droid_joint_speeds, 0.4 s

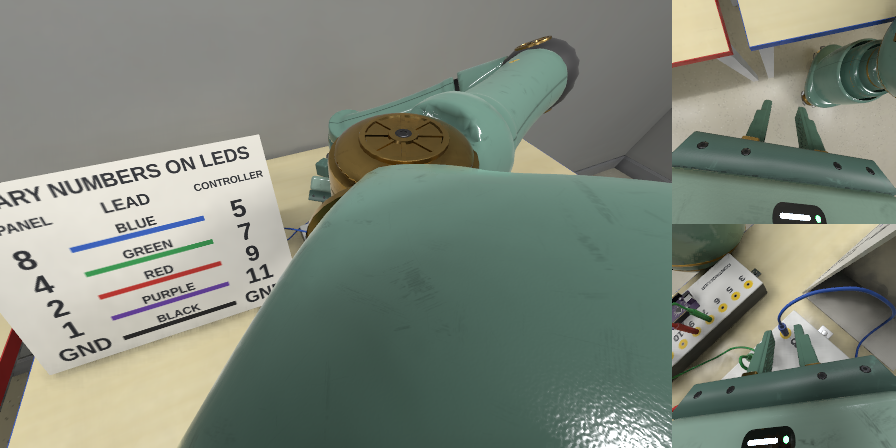R joints 100 131 -117 125 147 -85 -84, 183 -390 63, 5 71 -71, 100 -7 0, 28. L joints 81 80 -58 132 136 -98 -4, 390 263 184, 3 -38 -93, -100 -8 0, 34. Torso joints 215. Base. Head -82 50. Camera 132 -76 494, 9 -64 -77, -99 -14 0

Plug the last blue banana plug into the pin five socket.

[-0.17, 0.02, 0.36, -0.14, 0.28, -0.30, 0.14, 0.74, -0.02, -0.01, -0.01, -0.01, -0.02, 0.01, -0.01, 0.69, 0.005, 0.000, 0.000, 0.000, 0.00, 0.00]
